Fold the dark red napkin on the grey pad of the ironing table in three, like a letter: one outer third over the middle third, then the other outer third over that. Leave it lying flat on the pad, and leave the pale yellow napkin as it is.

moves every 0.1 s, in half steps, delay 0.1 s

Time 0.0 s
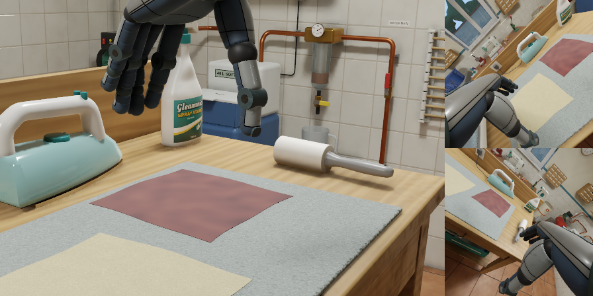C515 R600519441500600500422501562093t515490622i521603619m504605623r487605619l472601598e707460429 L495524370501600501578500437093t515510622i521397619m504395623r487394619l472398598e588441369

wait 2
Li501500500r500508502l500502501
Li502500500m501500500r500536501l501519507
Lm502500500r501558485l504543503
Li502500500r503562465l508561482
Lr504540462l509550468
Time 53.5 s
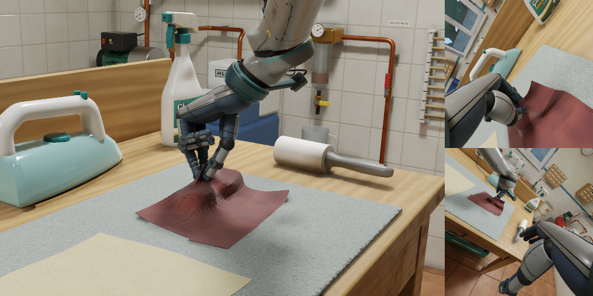C515 R600519441500600500422500562093t515490622i521603619m504605623r487605619l472601598e707460429 L495563458488598483583500444000t514461622i523448620m507448623r492472569l484470559e528483372

L510482496500490518500l500499499
L512482496497490520500r500500497l500499499
L516486494497490522500
L520490493499490524500r499500497
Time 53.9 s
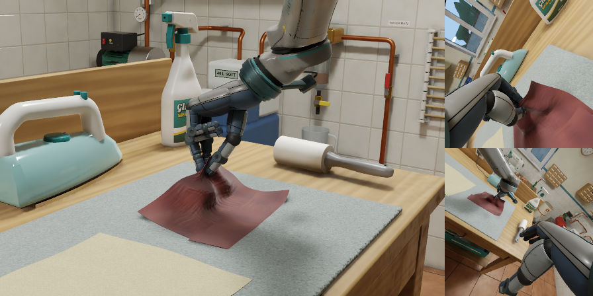C515 R600519441500600500422501562093t515490622i521603619m504605623r487605619l472601598e707460429 L497560458478596481586509449000t514461622i523448620m507448623r492472566l483469557e530480374

L522496489499488526500
L522496489499488528500
L516496492499492522500
hold
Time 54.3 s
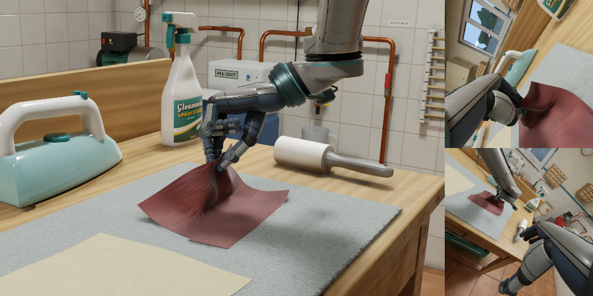C515 R600519441501600500422501562093t515490622i521603619m504605623r487605619l472601598e707460429 L501558455462590479586526457000t514461622i523448620m507448623r492472564l483469556e536476380

L500500500500500502500
hold
hold
hold
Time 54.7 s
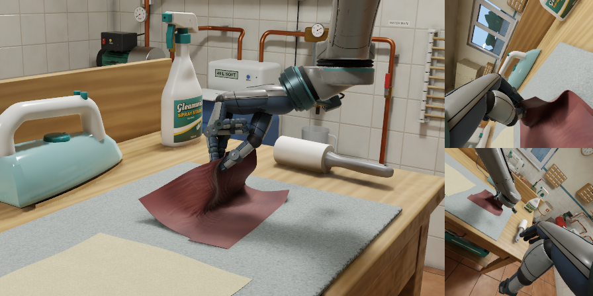C515 R600519441500600500422501562093t515490622i521603619m504605623r487605619l472601598e707460429 L501558455458588478586530458000t514461622i523448620m507449623r492472564l483469556e538476381

hold
hold
hold
hold
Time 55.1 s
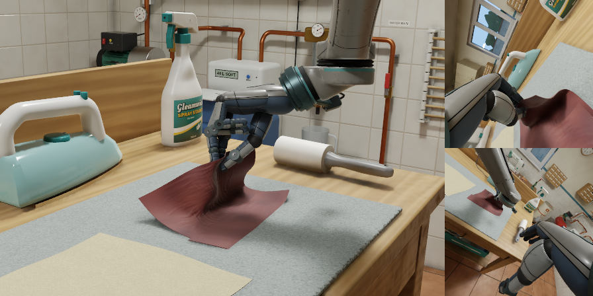C515 R600519441500600500422500562093t515490622i521603619m504605623r487605619l472601598e707460429 L502558455458588478586530458000t514461622i523448620m507449623r492472564l483469556e538476381

hold
hold
hold
hold
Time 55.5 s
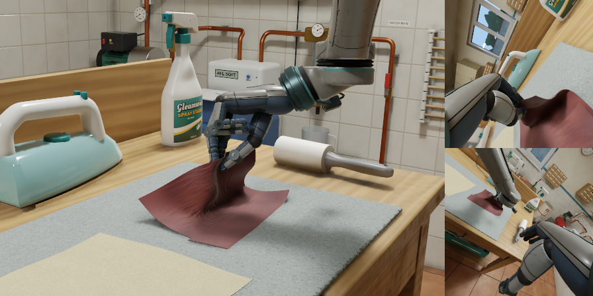C515 R600519441500600500422500562093t515490622i521603619m504605623r487605619l472601598e707460429 L502558455458588478586530458000t514461622i523448620m507449623r492472564l483469556e538476381

hold
hold
L510502498502500504500
L518504498502500508500
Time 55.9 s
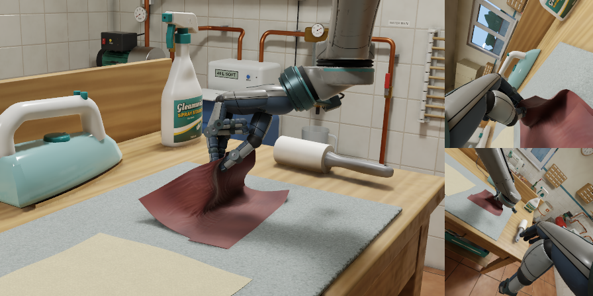C515 R600519441500600500422500562093t515490622i521603619m504605623r487605619l472601598e707460429 L501558455458588478586530458000t514461622i523448620m507449623r492472564l483469556e538476381

L522504499502500508500
L522504501504500508500
L522504499504500510500
L522506499502502510500
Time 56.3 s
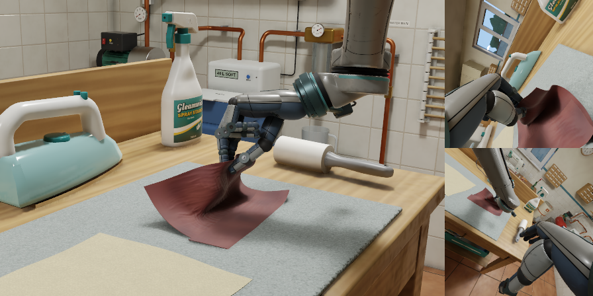C515 R600519441500600500422500562093t515490622i521603619m504605623r487605619l472601598e707460429 L506559455453586480584536459000t514461622i523448620m507449623r492472564l483469556e540475384

L520508497502502510500
L520512495504504508500
L518514494504504508500
L518514494502504510500
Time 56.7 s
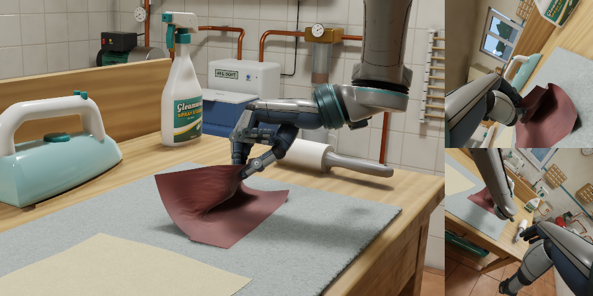C515 R600519441500600500422501562093t515490622i521603619m504605623r487605619l472601598e707460429 L510561454447583483580543458000t514461622i523448620m507449623r492472564l483469556e544475386

L518514492502504510500
L518512494504504508500
L512506496502502506500
L504502498
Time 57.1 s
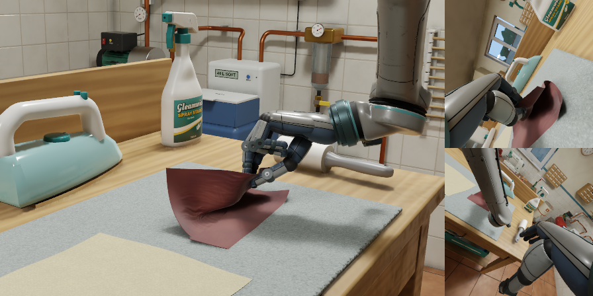C515 R600519441500600500422501562093t515490622i521603619m504605623r487605619l472601598e707460429 L514563453441580487576549457000t514461622i523449620m507449623r492472564l483469556e547475389

hold
hold
hold
hold
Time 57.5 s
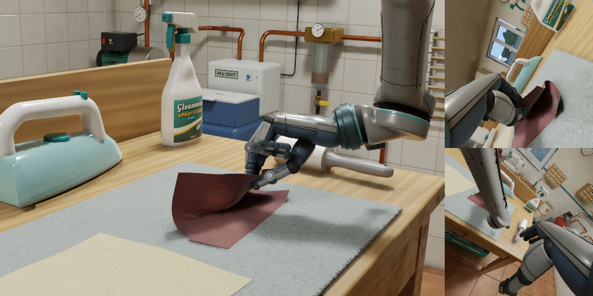C515 R600519441500600500422500562093t515490622i521603619m504605623r487605619l472601598e707460429 L514564453440579487575550457000t514461622i523449620m507449623r492472564l483469556e547475390

hold
hold
hold
hold
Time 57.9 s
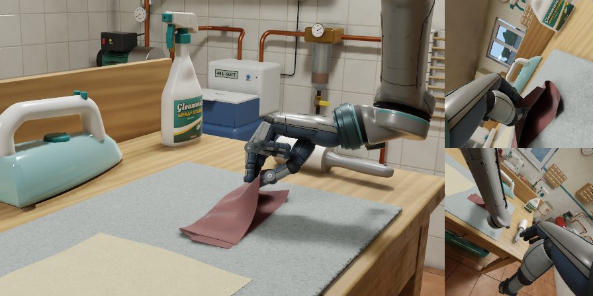C515 R600519441500600500422500562093t515490622i521603619m504605623r487605619l472601598e707460429 L514564453440579487575550457000t514461622i523449620m507449623r492472564l483469556e547475390

hold
L502502496506506496500
L506504492512514492500
L506504490514516490500
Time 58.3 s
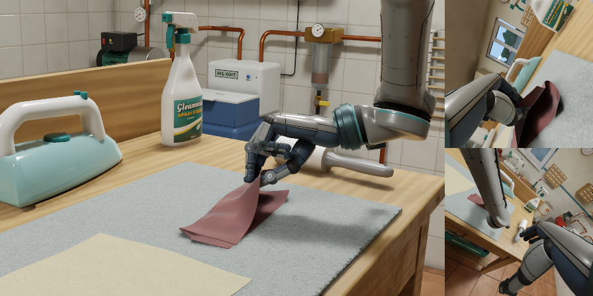C515 R600519441500600500422500562093t515490622i521603619m504605623r487605619l472601598e707460429 L514564452441580489575550456000t514461622i523449620m507449623r492472564l483469556e546475389

L504506488516516490500
L504506490516516492500
L506508490516516492500
L506510490518520490500
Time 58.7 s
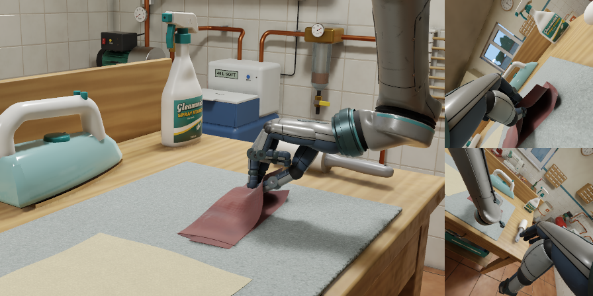C515 R600519440500600500422500562093t515490622i521603619m504605623r487605619l472601598e707460429 L516565451445584505572550453000t514461622i523449620m507449623r492472564l483469556e541473382

L506510488518522488500e461506455
L506512486520522489500
L506514486520522491500
L504510492512514494500
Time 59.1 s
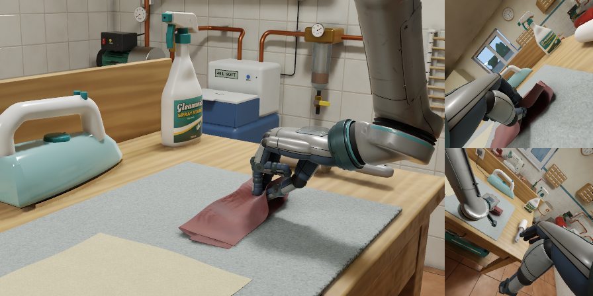C515 R600519441500600500422500562093t515490622i521603619m504605623r487605619l472601598e707460429 L518567449454585525569552449000t514461622i523449620m507449623r492472564l483469556e533474374

hold
hold
L502500500500500500500
hold
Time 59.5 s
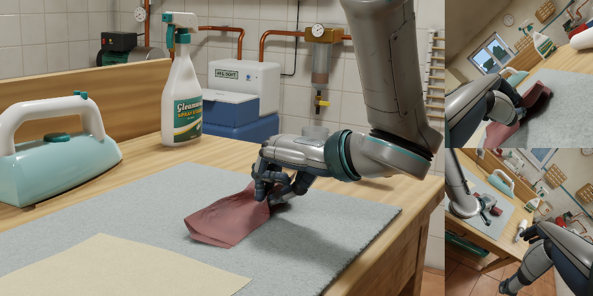C515 R600519441500600500422500562093t515490622i521603619m504605623r487605619l472601598e707460429 L518569449458585533567553448000t514461622i523448620m507449623r492472564l483469556e531475371

hold
L494500506500492500500
L488502510500482500500
L486504514500480500500
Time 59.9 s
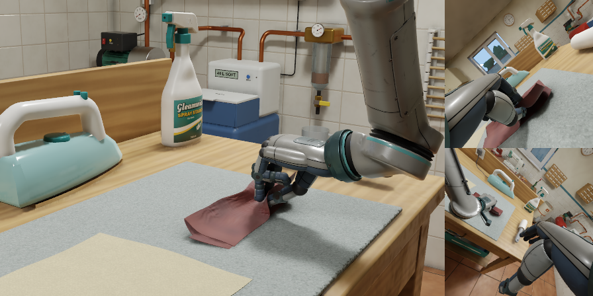C515 R600519440500600500422500562093t515490622i521603619m504605623r487605619l472601598e707460429 L518569449458585532568553449000t514461622i523448620m507449623r492472564l483469556e531475371

L488504512500480500500
L492502506
hold
hold
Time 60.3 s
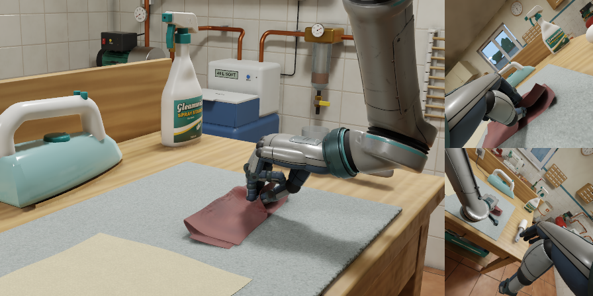C515 R600519441500600500422501562093t515490622i521603619m504605623r487605619l472601598e707460429 L515569451454585526574553459000t514461622i523448620m507449623r492472564l483469556e533477376

hold
L500500502
L500500502498500500500r500499499
L498498502496498494500t502490496i500502499m499504497r500499502l501501504
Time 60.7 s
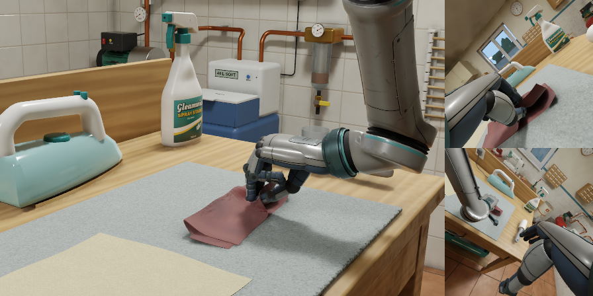C515 R600519441500600500422500562093t515490622i521603619m504605623r487605619l472601598e707460429 L515569451454585526574553458000t514461622i523448620m507449623r492472564l483469556e533477376

L496494502492498488500t501497498i500496501m500497499r500499506l501501507
L496492502490500484500t501507500i500489503m500488500r499498512l500499509
L498494502490500482500t500504500i500493502m500492500l499498511
L502496500490500482500t500513501i500488502m500486500
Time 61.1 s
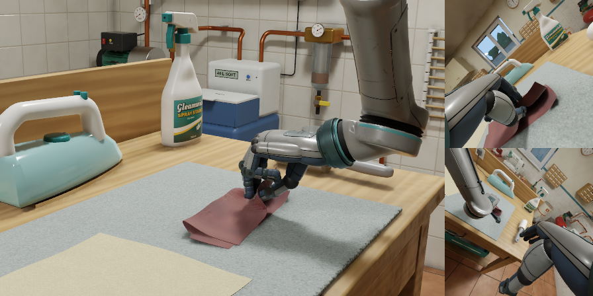C515 R600519441500600500422500562093t515490622i521603619m504605623r487605619l472601598e707460429 L515569451461589521578545456001t515460621i523444621m507445623r492471571l483469562e531476373

L506498496489500480500t500506500i500495501m500494500r500499503l500499505
L508498496489500478500t500510500i500490500m500491500
L506498496489500478500t500504500i500497500m500498500l500500502
L506500496489500478500t500508500i500492500m500493500
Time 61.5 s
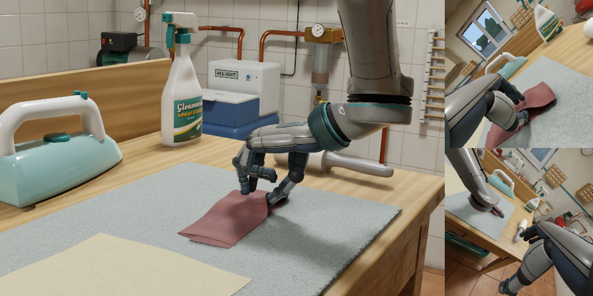C515 R600519441500600500422500562093t515490622i521603619m504605623r487605619l472601598e707460429 L516568450475596514584529453023t515471622i523434623m507433623r491469578l482468569e528476367

L506500496489500478500t500503500i500497499m500497500
L506500496489500480500t500508500i500492500m500492500
L506498498491500480500t500504500i500497500m500497500
L502490498487500476500t500509500i500492500m500492500
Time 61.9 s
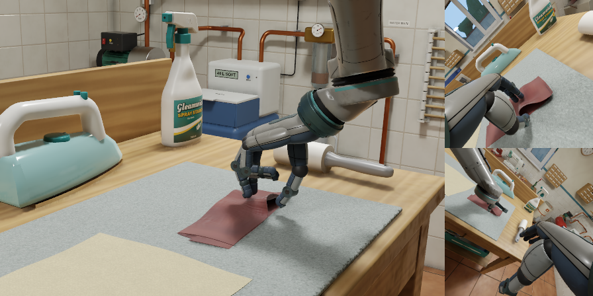C515 R600519441500600500422500562093t515490622i521603619m504605623r487605619l472601598e707460429 L518568449490599505587511451036t515477622i524427623m507427623r491469578l482468570e526476363

L498480500487498476500t500506500
L500484502492500484500
hold
hold
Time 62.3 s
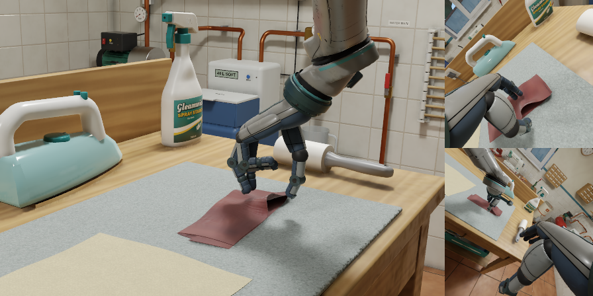C515 R600519441500600500422500562093t515490622i521603619m504605623r487605619l472601598e707460429 L519565449506600497587493451051t515485622i524420623m507419623r491469578l482468570e525477361

hold
L508496498498500496500t500501500i500499500m500499500
L516492496494500492500t500502500i500498500
L520490495494500490500m500499500
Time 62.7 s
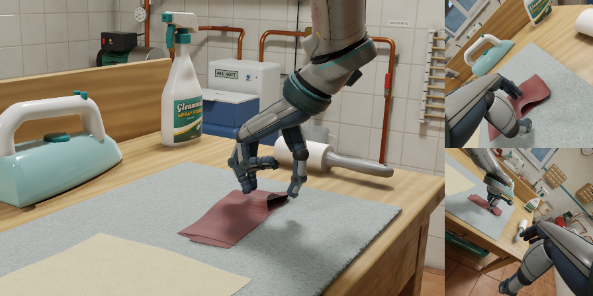C515 R600519441500600500422500562093t515490622i521603619m504605623r487605619l472601598e707460429 L520565449507600496587492451052t515486622i524419623m507419623r491469578l482468570e525477361

L520492495494500490500i500499500
L514498494
L508506496498500496500
L508510494
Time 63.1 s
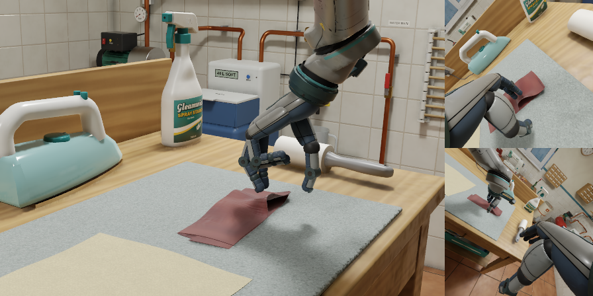C515 R600519441500600500422500562093t515490622i521603619m504605623r487605619l472601598e707460429 L524564447514599492586484452055t515487622i524417623m507418623r491469578l482468570e525476360

L508512494
L506512496
L504512496
L504512496
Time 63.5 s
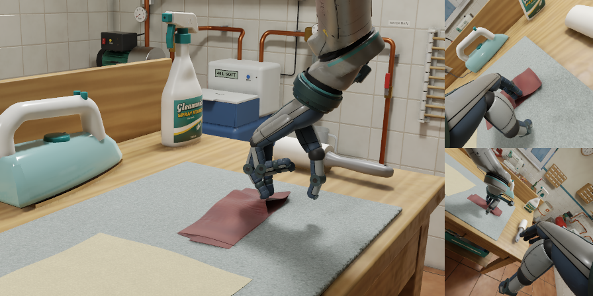C515 R600519441500600500422500562093t515490622i521603619m504605623r487605619l472601598e707460429 L526566446515599492586483452055t515487622i524417623m507418623r491469578l482468570e525477360

L504514496
L504514498
L502514498
L500508500
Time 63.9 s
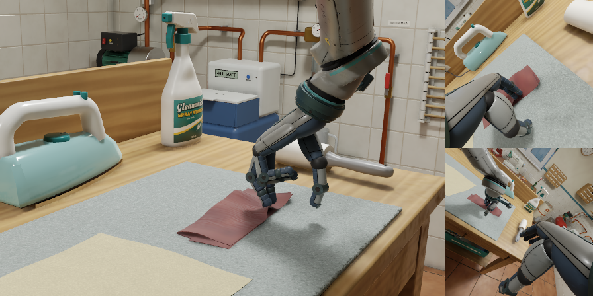C515 R600519441500600500422500562093t515490622i521603619m504605623r487605619l472601598e707460429 L527569446515599492586483452055t515487622i524417623m507418623r491469578l482468570e525478361

L500500500
L498486502
L498472502
L498464502
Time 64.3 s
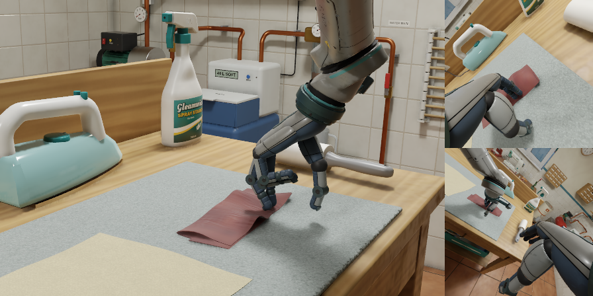C515 R600519441500600500422501562093t515490622i521603619m504605623r487605619l472601598e707460429 L526569446515599492586483452055t515487622i524417623m507418623r491469578l482468570e525478361

L498468502
L498480502
hold
hold
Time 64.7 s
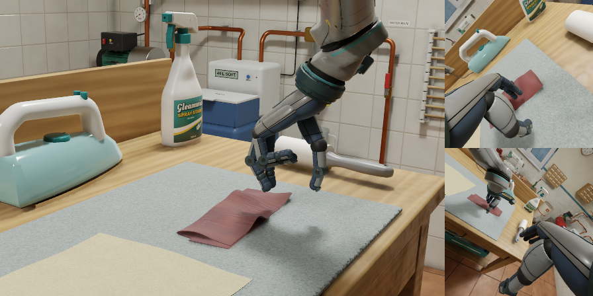C515 R600519441500600500422500562093t515490622i521603619m504605623r487605619l472601598e707460429 L526562446515599492586483452055t515487622i524417623m507418623r491469578l482468570e525475359

hold
L485502472e487510470
L469502445
L464504433
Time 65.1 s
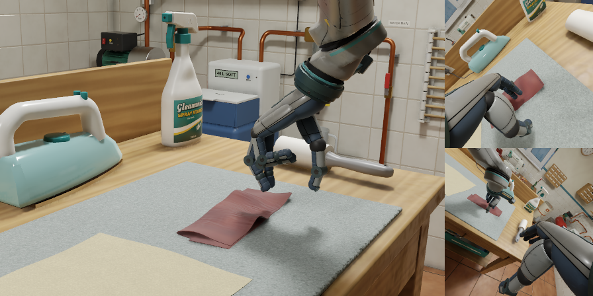C515 R600519441500600500422501562093t515490622i521603619m504605623r487605619l472601598e707460429 L525563444514599492586483452055t515487622i524417623m507418623r491469578l482468570e524476356

L464504433498500498500
L464504437
L468506441
L477518453
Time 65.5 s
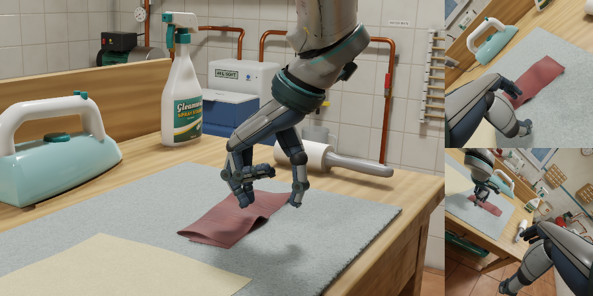C515 R600519440500600500422500562093t515490622i521603619m504605623r487605619l472601598e707460429 L516563430515598492586482452055t515487622i524417623m507418623r491469578l482468570e520479341

L487526468
L494524486
L498520498
L500516500
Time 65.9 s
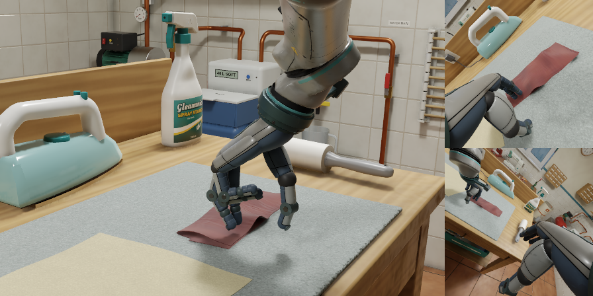C515 R600519440500600500422500562093t515490622i521603619m504605623r487605619l472601598e707460429 L513568422515598491586482452055t515487622i524417623m507418623r491469578l482468570e519484333

L500514500
L498508494
L496504488m500499500
L494504486
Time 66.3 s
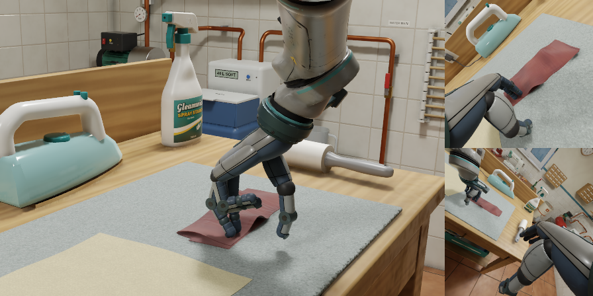C515 R600519441500600500422500562093t515490622i521603619m504605623r487605619l472601598e707460429 L513570422515599491586483452054t515487622i524418623m507418623r491469578l482468570e518484334

L492502486
L494490490m499498500
L498474496
L500464500e502498486
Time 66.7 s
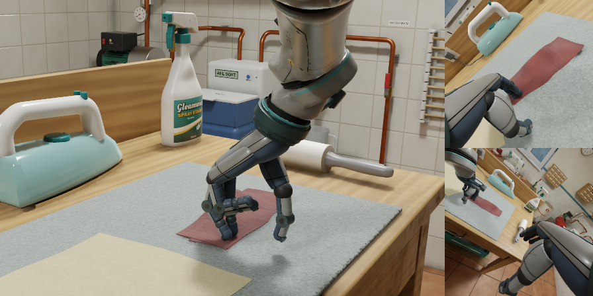C515 R600519441500600500422500562093t515490622i521603619m504605623r487605619l472601598e707460429 L512569420515598491586483452055t515487622i524418623m507418623r491469578l482468570e518486330

L502466502m500501500
L502480502m500501500
L500494500
hold
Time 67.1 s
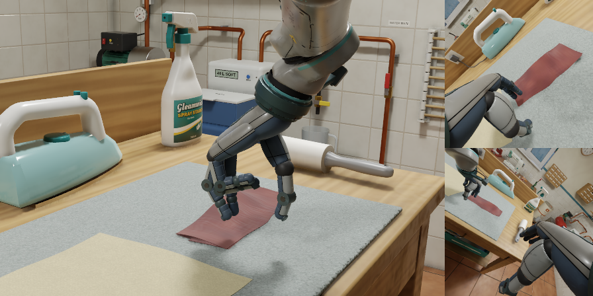C515 R600519441500600500422500562093t515490622i521603619m504605623r487605619l472601598e707460429 L512563420515598491586483452055t515487622i524418623m506417623r491469578l482468570e519485328

hold
L497498532
L494498566500500498500
L496502582498500498500
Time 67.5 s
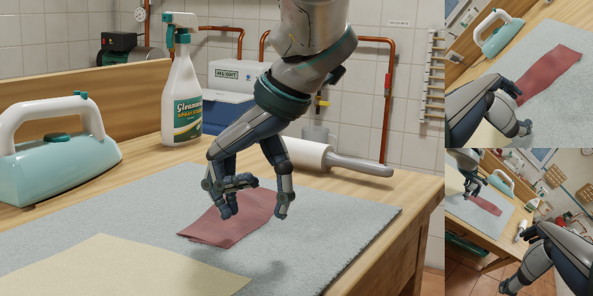C515 R600519440500600500422500562093t515490622i521603619m504605623r487605619l472601598e707460429 L511563422515598491586482452055t515487622i524418623m506417623r491469578l482468570e519483331

L498502584498500498500
L498500582500500498500
L498500574500500498500
L496510560
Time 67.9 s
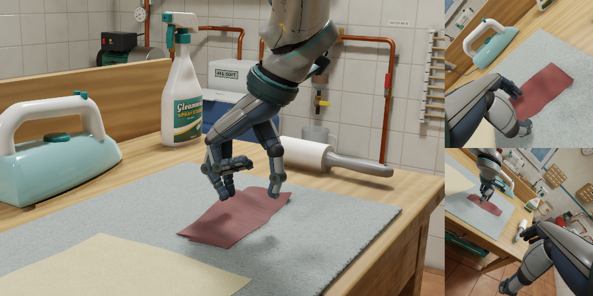C515 R600519441501600500422501562093t515490622i521603619m504605623r487605619l472601598e707460429 L511563440517598489586480452055t515487622i524418623m506417623r491469578l482468570e522479351

L497522544
L497524522502500500500
L498522506
L498520498
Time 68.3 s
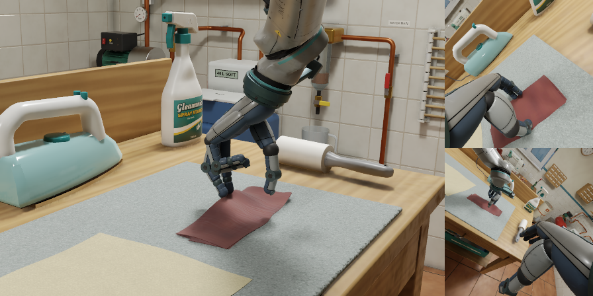C515 R600519441500600500422501562093t515490622i521603619m504605623r487605619l472601598e707460429 L511567450518598489585479452055t515487622i524418623m506417623r491469578l482468570e524481362

L500518498
L500512500
L500502500
L502486498
